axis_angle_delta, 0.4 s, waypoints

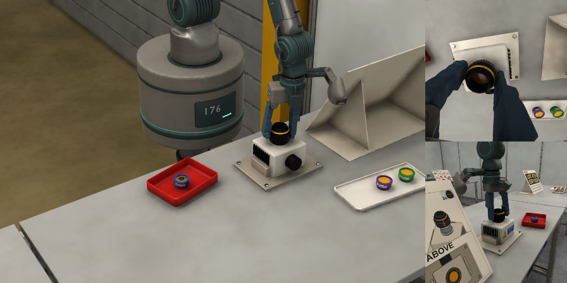R 492 37 110, 0 0 -100, 37 93 0, 55. Base. Camera 1738 -910 1082, -73 42 -54, 50 86 -1

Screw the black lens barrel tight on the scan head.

position: 0.6 -0.8 0.0; rotation: 0.00 0.00 -1.00 17.2; gripper: 4.6
base: 0.0 0.0 0.0
